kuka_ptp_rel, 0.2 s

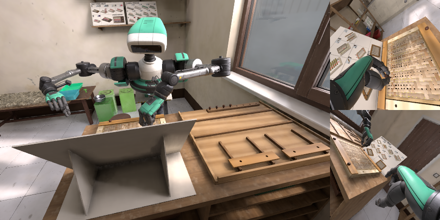R joints 107 122 -88 113 151 -55 -71, 419 -434 113, 36 32 -88, 66 58 48, 50, tips 15 2 124, 15 91 125, 6 44 74, -9 40 66, -21 40 59. L joints 121 36 -95 101 97 -52 5, 551 -23 95, 1 -2 -100, -48 88 -3, 5, tips 15 -36 124, 24 -55 125, 6 -57 125, -10 -43 56, -22 -42 50. Torso joints 107. Base. Camera 1102 19 476, -87 5 -49, 9 100 -4

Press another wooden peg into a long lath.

R: GRIP(50.1)
L: PTP_REL {A1 -0.47, A2 -9.11, A3 -0.01, A4 -8.71, A5 -0.75, A6 0.41, A7 1.95}
L: GRIP(0.0)
